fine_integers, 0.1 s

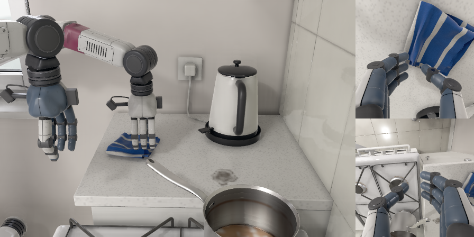R 575 -190 1063, 1 0 -100, 0 100 0, 22, tips 0 -21 145, 23 19 146, 0 19 146, -23 19 147. L 728 46 956, 0 0 -100, -9 100 0, 24, tips 0 22 145, 23 -20 147, 0 -20 147, -23 -20 147. Camera 843 -807 1416, -2 91 -41, 100 2 0
57457,-18953,106254,-14,31365,-11,2190,0,-2085,14477,2303,1899,14613,0,1874,14621,-2303,1937,14671,72823,4591,95644,-1423,31344,-15,2441,0,2184,14511,2303,-2016,14677,0,-2027,14650,-2303,-1968,14663

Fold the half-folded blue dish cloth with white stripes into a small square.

57453,-18940,106259,-7,31386,-18,2169,0,-2153,14565,2303,1923,14618,0,1843,14611,-2303,1964,14677,73000,5481,96044,-326,31374,-18,2462,0,2200,14507,2303,-1998,14701,0,-2039,14645,-2303,-1980,14658
